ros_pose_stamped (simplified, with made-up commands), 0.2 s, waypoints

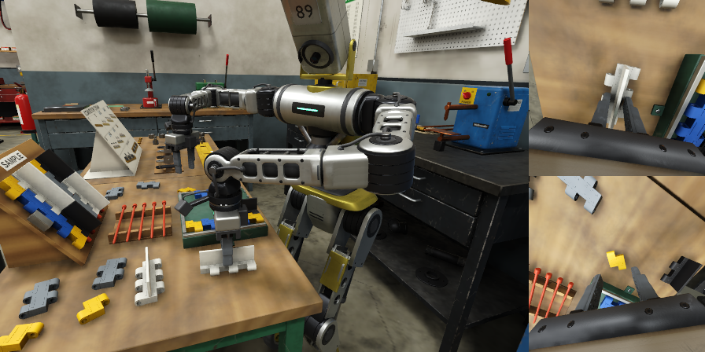R 331 -340 96, 0 0 -100, -95 -31 0, 51. L 466 92 32, 0 0 -100, -49 -87 0, 22. Base. Camera 773 540 412, -64 -69 -34, -74 67 2
right_pose: {position: {x: 0.3311, y: -0.3402, z: 0.0959}, orientation: {x: -0.810, y: 0.587, z: 0.000, w: 0.002}}
right_gripper: {position: 0.0507}
left_pose: {position: {x: 0.4656, y: 0.0923, z: 0.0316}, orientation: {x: -0.967, y: 0.254, z: 0.001, w: 0.000}}
left_gripper: {position: 0.0220}
base: {forward: 0.0000, left: 0.0000, turn_left: 0.000}

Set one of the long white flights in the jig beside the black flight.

right_pose: {position: {x: 0.3323, y: -0.3401, z: 0.0967}, orientation: {x: -0.810, y: 0.587, z: 0.000, w: 0.002}}
left_pose: {position: {x: 0.4656, y: 0.0923, z: 0.0516}, orientation: {x: -0.967, y: 0.256, z: 0.001, w: 0.000}}
left_gripper: {position: 0.0000}
base: {forward: -0.0005, left: 0.0000, turn_left: 0.000}
